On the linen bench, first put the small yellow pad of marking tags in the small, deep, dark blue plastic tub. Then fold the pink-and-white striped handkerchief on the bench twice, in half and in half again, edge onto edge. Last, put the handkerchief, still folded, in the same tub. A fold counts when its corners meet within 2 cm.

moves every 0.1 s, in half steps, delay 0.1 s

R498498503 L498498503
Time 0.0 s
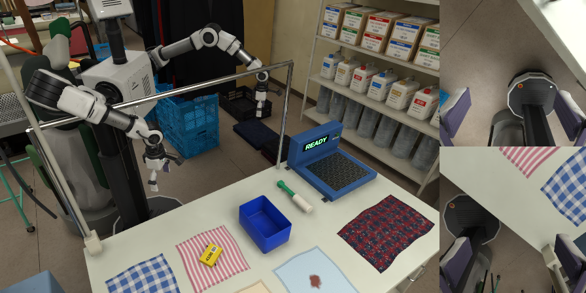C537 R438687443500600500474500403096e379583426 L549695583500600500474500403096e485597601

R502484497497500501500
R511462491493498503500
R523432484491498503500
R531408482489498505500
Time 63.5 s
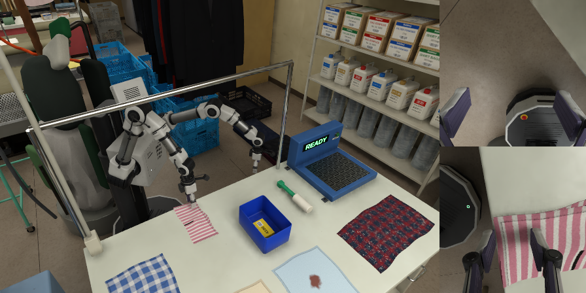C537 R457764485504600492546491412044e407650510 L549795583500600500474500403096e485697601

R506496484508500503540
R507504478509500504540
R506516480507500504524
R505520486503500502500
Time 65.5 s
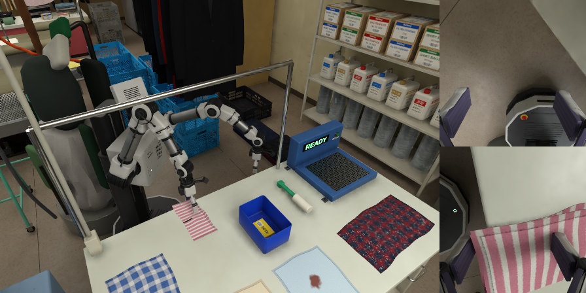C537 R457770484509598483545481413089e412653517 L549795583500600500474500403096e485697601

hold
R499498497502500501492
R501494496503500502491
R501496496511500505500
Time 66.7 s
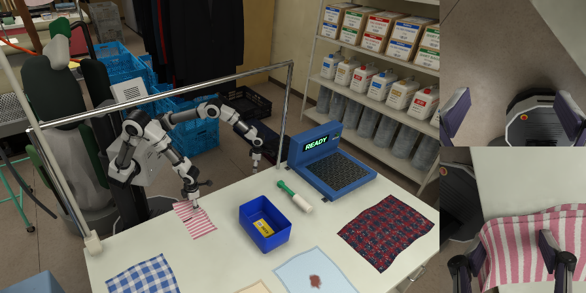C537 R458765482495599511546512412060e410652490 L549795583500600500474500403096e485697601

R501498496
hold
R499500497498500499500
hold
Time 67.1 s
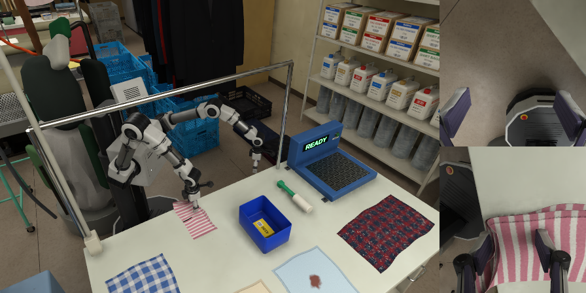C537 R459765481493599513546515412055e410653485 L549795583500600500474500403096e485697601

hold
hold
R499500502498500499500
R497496505489500495500
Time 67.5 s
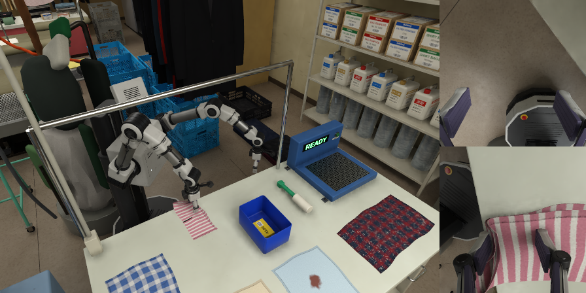C537 R459765480494599512546514412055e410653486 L549795583500600500474500403096e485697601

R494494508479500488490
R489492519477500487490
R485494526482500490473
R485496526489500495500
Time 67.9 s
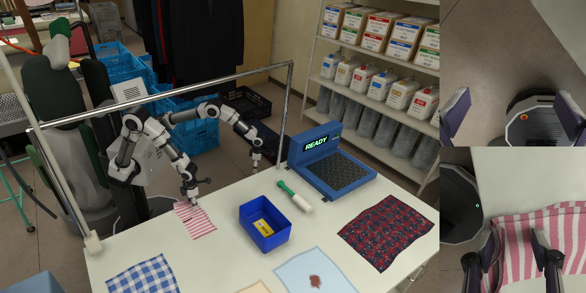C537 R458764483500600500546500411043e408650496 L549795583500600500474500403096e485697601

R488500518497500498481
R491498513
R493498510502500501490
R493496510
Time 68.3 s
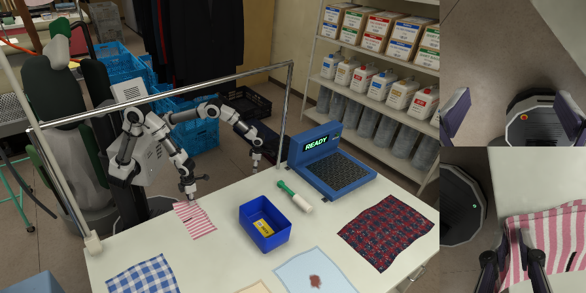C537 R456764487502600497546496411013e407650508 L549795583500600500474500403096e485697601

R494498508
hold
hold
hold
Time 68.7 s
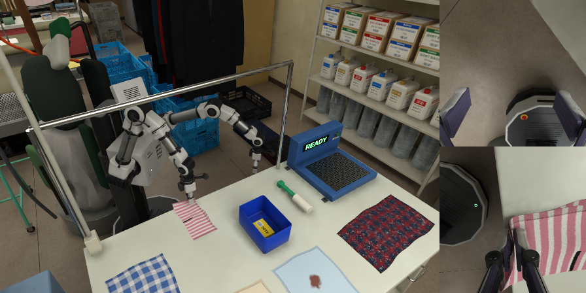C537 R455764488501600497546497411005e407650510 L549795583500600500474500403096e485697601

R497498501501500498495
hold
hold
hold
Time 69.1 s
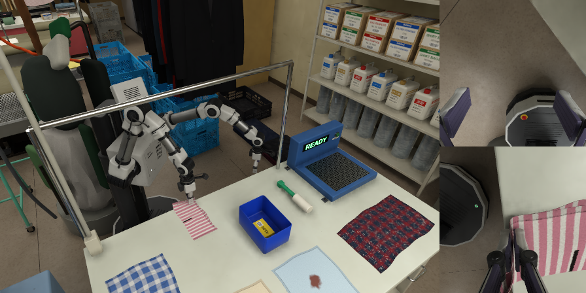C537 R455764488502600497546497411002e407649510 L549795583500600500474500403096e485697601

hold
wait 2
R499496502502500501500
R501478498507500504500
R503458492514500507500
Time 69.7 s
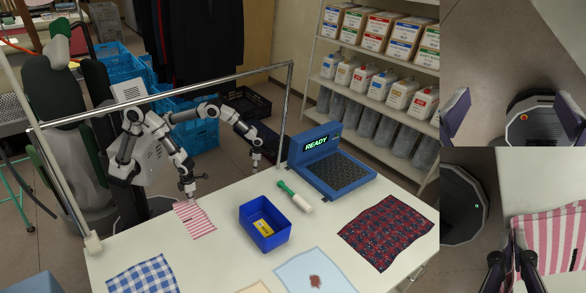C537 R455763488501600497546497411002e407649510 L549795583500600500474500403096e485697601

R508444481516500508500
R513440473514500507500
R522438464513498509500
R529442454515498510500
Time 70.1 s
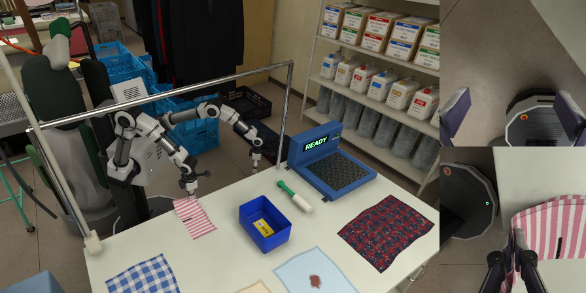C537 R458752484496600509546509412002e401647497 L549795583500600500474500403096e485697601

R537452441517498511500
R543462430519498511500
R547476423521498512500
R548494421521498512500
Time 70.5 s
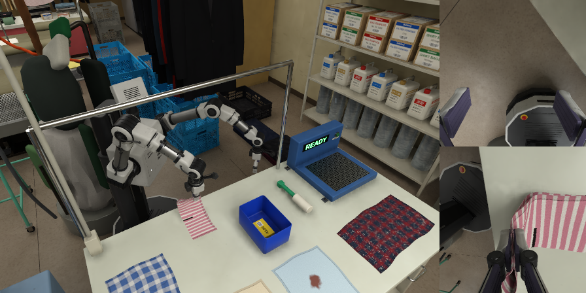C537 R465743472489597521546524415002e403651479 L549795583500600500474500403096e485697601

R548514426517498511500
R543526433513498509500
R526522457508498506500
hold
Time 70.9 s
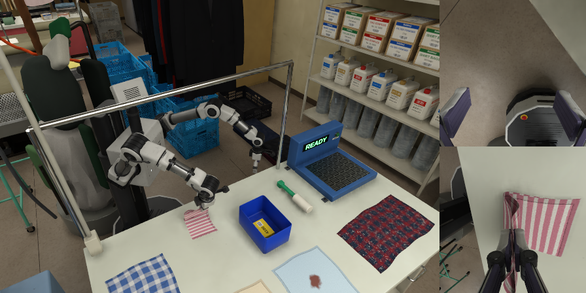C537 R474745457482593533545537419002e413662464 L549795583500600500474500403096e485697601

hold
hold
hold
hold
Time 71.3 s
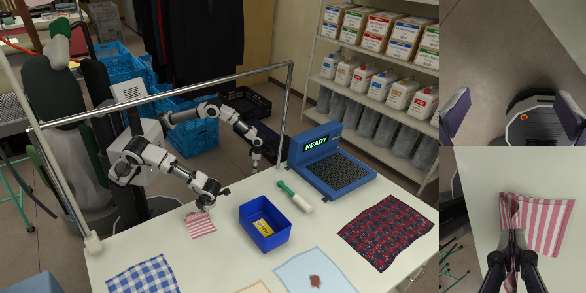C537 R475746457482593533545538419002e415664462 L549795583500600500474500403096e485697601

hold
R501498503
hold
hold
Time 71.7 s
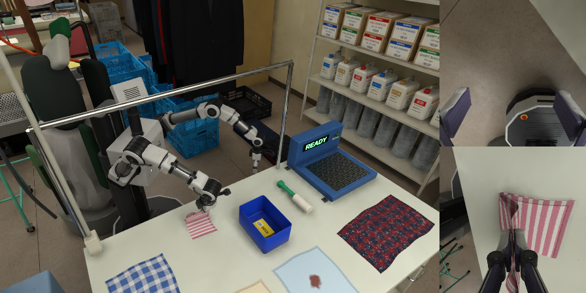C537 R475746457481593533545538419002e416665462 L549795583500600500474500403096e485697601

R499498502
hold
hold
hold
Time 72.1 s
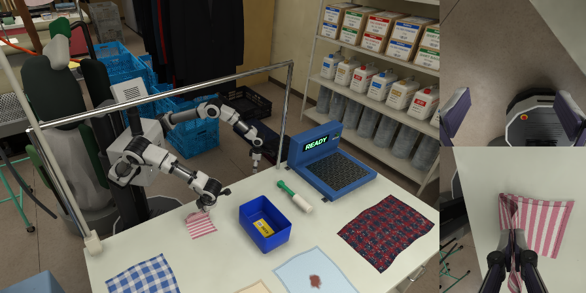C537 R475746457481593533545538419002e416665462 L549795583500600500474500403096e485697601

hold
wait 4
R511520481503502502500
R523544462508506503500
R527562456509508504500
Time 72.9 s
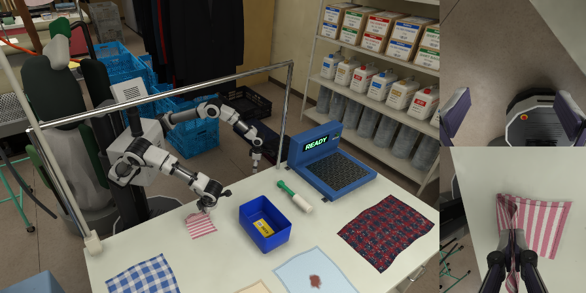C537 R477748455481592534544539419002e417666462 L549794583500600500474500403096e485697601

R521562466508508503500
R512556479507506504500
R505548489507504504500
R501530496
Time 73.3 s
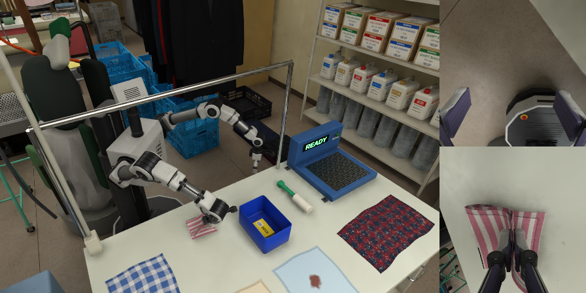C537 R481760448479589541539546420002e425677454 L549795583500600500474500403096e485697601

R500512500
hold
hold
hold
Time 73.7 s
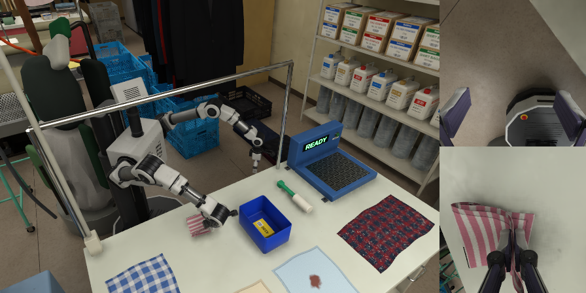C537 R481763448479588542538547421002e427680453 L549795583500600500474500403096e485697601

hold
hold
R496498502
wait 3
R496496507500504500500
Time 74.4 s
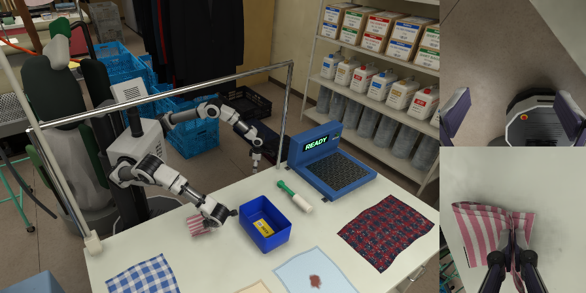C537 R481763448479588542538547421002e426680453 L549795583500600500474500403096e485697601

R496494509498506499515
R498490503492506494500
R503490492482502490521
R508494481467500485500
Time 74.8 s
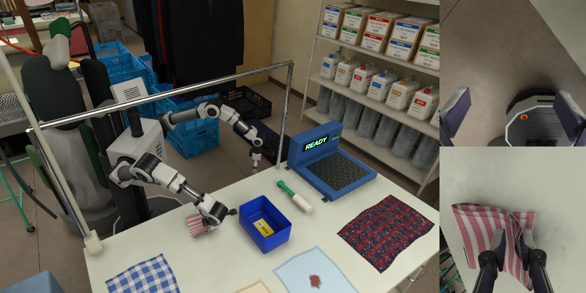C537 R481762448482590540537544418021e425678453 L549795583500600500474500403096e485697601

R510500475456500480500
R511504473451500479500
R510502475453500480508
R504478483467500485500
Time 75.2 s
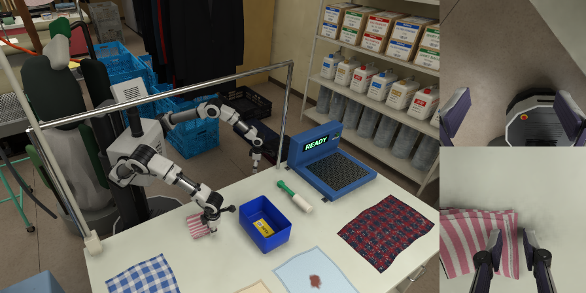C537 R483763443494599513540514410029e420671457 L549795583500600500474500403096e485697601

R496452495481500489510
R480434518
R465436541496500499512
R451452566
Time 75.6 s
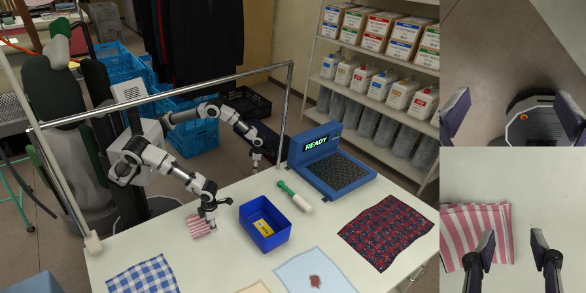C537 R481754443500600500541500409047e414664462 L549795583500600500474500403096e485697601

R440472582500500500511
R434494591502500501500
R436508585
R458510556
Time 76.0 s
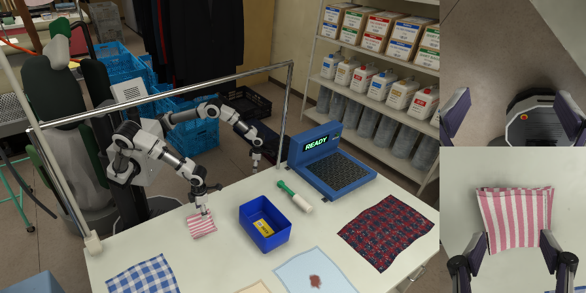C537 R470750459501600499541499409066e405654473 L549795583500600500474500403096e485697601

R482506524
hold
hold
hold
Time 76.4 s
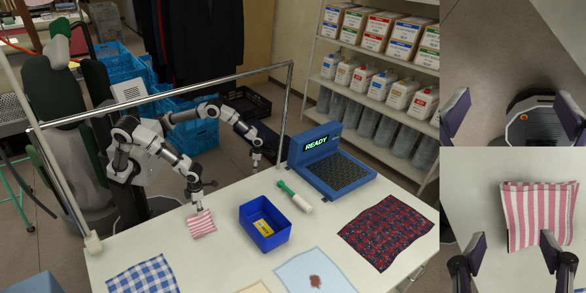C537 R466751464500600500541500409066e402651478 L549795583500600500474500403096e485697601

R499522502500498500493
R501544498500496500488
R502558497500496500500
R501552498500496500488
